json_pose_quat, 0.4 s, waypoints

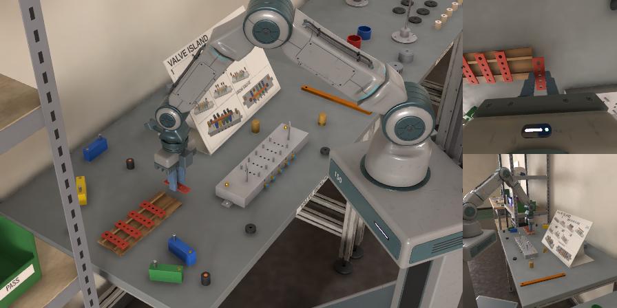R 525 -275 53, 1 0 -100, -85 -53 0, 21. Base. Camera 859 969 1148, -29 -73 -62, -93 36 0
{"arm": {"position": [0.525, -0.275, 0.053], "rotation": [0.000, -0.876, 0.482, -0.003], "gripper": 0.021}, "base": [0.000, 0.000, 0.000]}

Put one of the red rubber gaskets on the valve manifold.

{"arm": {"position": [0.367, -0.316, 0.080], "rotation": [0.000, -0.878, 0.478, 0.001], "gripper": 0.000}}
